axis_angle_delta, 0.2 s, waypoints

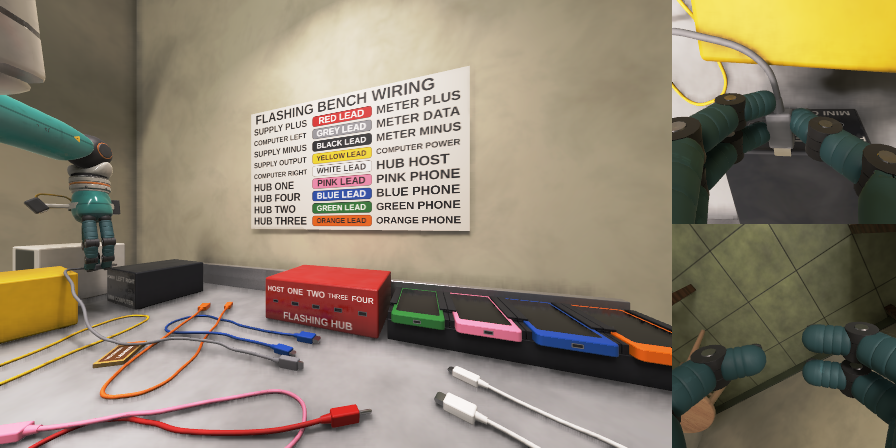R 328 -538 182, 0 0 -100, 9 100 0, 20, tips 0 -19 129, 12 18 130, -12 18 130. L 128 744 105, 5 -11 -99, -23 96 -12, 9, tips 0 11 145, 12 -13 146, -12 -16 147. Base. Head 46 0. Camera 161 64 185, 70 72 0, 72 -70 0

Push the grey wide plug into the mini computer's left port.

right position: 0.0 0.0 0.0; gripper: 2.0; thumb: 0.0 0.0 0.0; index: 0.0 0.0 0.0; middle: 0.0 0.0 0.0
left position: 0.0 0.0 -2.3; rotation: 0.91 -0.05 0.42 0.7; gripper: 0.0; thumb: 0.0 -1.5 -0.7; index: 0.0 1.1 -0.4; middle: 0.0 1.4 -0.5
base: 0.0 0.0 0.0
